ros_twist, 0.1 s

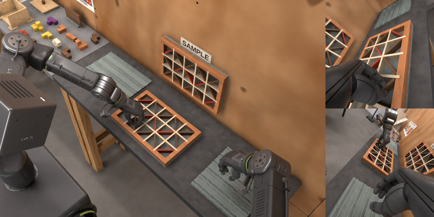R 500 -253 130, 0 0 -100, 17 99 0, 14, tips 13 26 104, 20 53 105, 5 53 105, -9 33 55, -17 33 50. L 475 147 27, -1 1 -100, -71 71 1, 1, tips 12 -33 104, 20 -47 105, 6 -47 105, -9 -36 47, -18 -35 42. Base. Camera 41 -435 995, 45 45 -78, 71 -70 0

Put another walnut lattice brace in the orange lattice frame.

right_twist: {linear: {x: -0.003, y: 0.000, z: 0.002}, angular: {x: 0.00, y: 0.00, z: 0.00}}
right_gripper: {position: 0.014}
right_thumb: {thumb_x: 0.000, thumb_y: 0.000, thumb_z: 0.000}
right_index: {index_x: 0.000, index_y: 0.000, index_z: 0.000}
right_middle: {middle_x: 0.000, middle_y: 0.000, middle_z: 0.000}
right_ring: {ring_x: 0.000, ring_y: 0.000, ring_z: 0.000}
right_little: {little_x: 0.000, little_y: 0.000, little_z: 0.000}
left_twist: {linear: {x: 0.000, y: 0.000, z: 0.000}, angular: {x: 0.00, y: 0.00, z: 0.00}}
left_gripper: {position: 0.000}
left_thumb: {thumb_x: 0.000, thumb_y: 0.000, thumb_z: 0.000}
left_index: {index_x: 0.000, index_y: 0.000, index_z: 0.000}
left_middle: {middle_x: 0.000, middle_y: 0.000, middle_z: 0.000}
left_ring: {ring_x: 0.000, ring_y: 0.000, ring_z: 0.000}
left_little: {little_x: 0.000, little_y: 0.000, little_z: 0.000}
cmd_vel: {linear: {x: 0.000, y: 0.000}, angular: {z: 0.00}}
